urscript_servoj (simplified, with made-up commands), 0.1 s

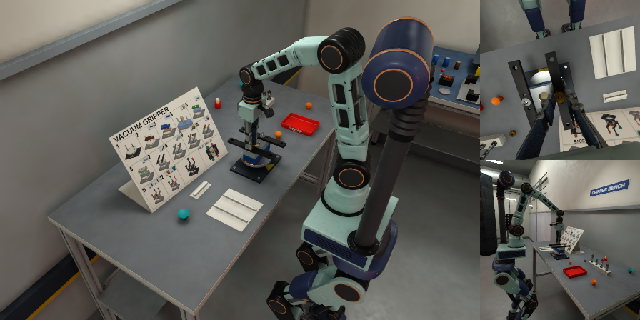R joints -15 11 -26 117 6 54 -16, 423 -57 994, 0 0 -100, -5 100 0, 25. Torso joints 330. Base. Camera -143 887 1857, 41 -63 -65, -84 -55 0
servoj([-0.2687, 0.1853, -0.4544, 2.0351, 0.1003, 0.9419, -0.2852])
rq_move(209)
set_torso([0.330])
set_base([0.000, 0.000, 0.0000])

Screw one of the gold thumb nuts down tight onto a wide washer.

servoj([-0.3456, 0.1900, -0.5385, 2.0378, 0.1203, 0.9436, 0.2150])
rq_move(254)
